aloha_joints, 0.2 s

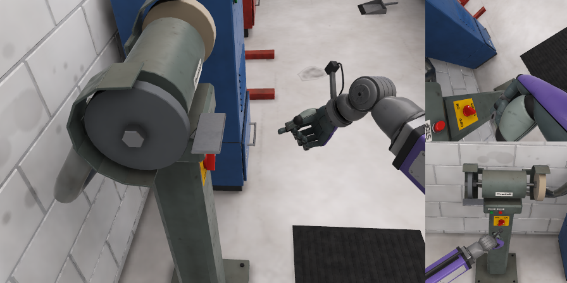R joints -33 102 4 22 -65 94, 514 424 911, -6 94 -34, 60 -24 -76, 0, tips 21 45 80, 18 50 119, 6 37 87, -8 31 78, -19 32 71. Torso joints 455. Camera -197 448 1474, 76 15 -63, 12 -99 -10
[-0.576, 1.782, 0.004, 0.386, -1.130, 1.640, 0.00, 0.021, 0.045, 0.080, 0.018, 0.050, 0.119, 0.006, 0.037, 0.087, -0.008, 0.031, 0.078, -0.019, 0.032, 0.071, 0.455]

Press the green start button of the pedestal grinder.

done
